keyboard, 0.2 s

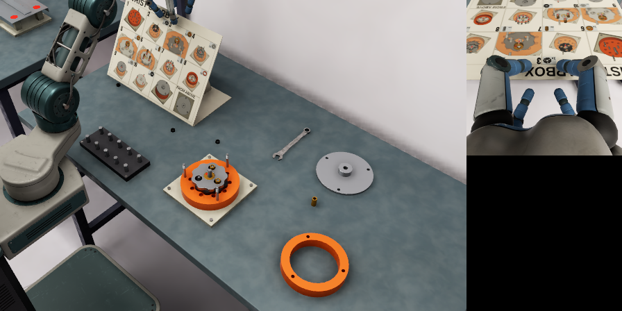R -186 842 1449, 10 99 10, -8 -9 99, 69, tips 0 -44 157, 44 0 158, 0 44 158, -44 0 157. Base. Camera 1966, 0 72 69, 100 0 0

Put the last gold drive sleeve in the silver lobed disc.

> d6 r19 w7 i3 l3
